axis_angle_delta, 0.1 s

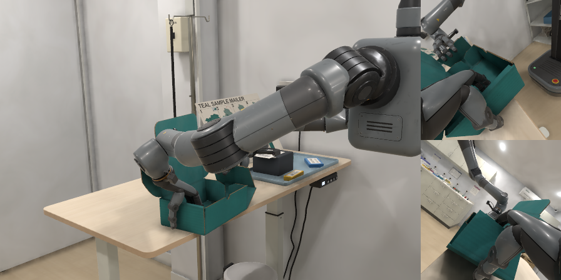R 570 39 965, -10 62 -78, -12 77 63, 96, tips 17 -13 122, 29 106 123, 6 107 125, -18 107 121. L 534 269 904, 0 6 -100, 2 100 6, 62, tips 17 -7 123, 27 -86 124, 6 -86 124, -16 -86 121. Base. Camera -393 1074 1392, 70 -69 -21, -71 -71 -3

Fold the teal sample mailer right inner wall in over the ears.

right position: 0.0 2.0 0.6; rotation: -0.87 0.01 -0.49 0.5; thumb: 0.0 0.0 0.0; index: 0.0 0.0 0.0; middle: 0.0 0.0 0.0; ring: 0.0 0.0 0.0
left position: -0.2 0.5 -1.9; rotation: 0.85 0.51 0.08 2.9; gripper: 6.7; thumb: 0.0 0.0 0.0; index: 0.0 0.0 0.0; middle: 0.0 -0.7 0.4; ring: 0.0 0.0 0.0
base: 0.0 0.0 0.0
